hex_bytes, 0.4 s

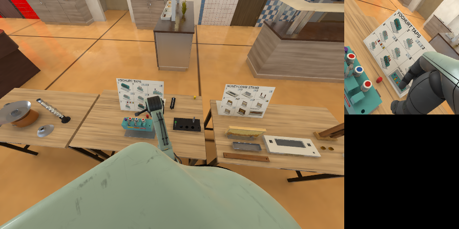R -148 654 475, 0 100 2, -35 -2 94, 17, tips 20 31 148, 20 81 150, 8 53 90, -14 49 79. Base. Head 53 55. Camera 902, 0 82 57, 100 0 0

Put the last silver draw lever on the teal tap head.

56B7C189280C7FBBB3DAF800800800800800800800800800800800800800800800800800
